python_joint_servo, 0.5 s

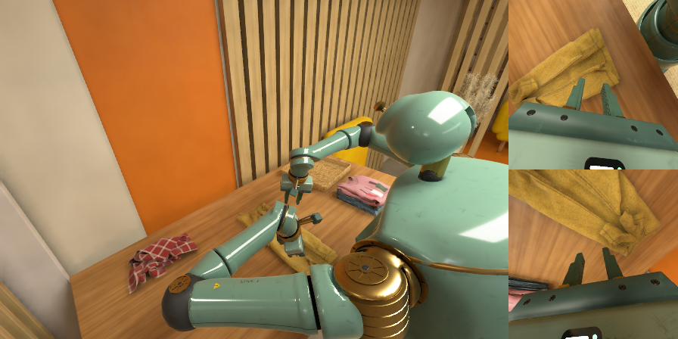R joints 106 23 -95 104 -135 105 -86, 518 -70 902, 23 -6 -97, 70 71 12, 34. L joints 88 46 -88 136 -124 76 -68, 365 66 870, 1 -45 -89, -70 63 -33, 32. Torso joints 231. Base. Camera 37 504 1477, 67 -55 -50, -66 -75 -6
right.servo_j([1.846, 0.403, -1.661, 1.821, -2.355, 1.834, -1.499])
right.gripper.move(0.034)
left.servo_j([1.542, 0.808, -1.533, 2.368, -2.171, 1.328, -1.180])
left.gripper.move(0.032)
torso.move(0.231)
base.move(0.000, 0.000, 0.000)

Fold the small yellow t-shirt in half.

right.servo_j([1.747, 0.478, -1.543, 1.945, -2.334, 1.889, -1.246])
right.gripper.move(0.037)
left.servo_j([1.545, 0.784, -1.520, 2.390, -2.238, 1.437, -0.914])
torso.move(0.230)
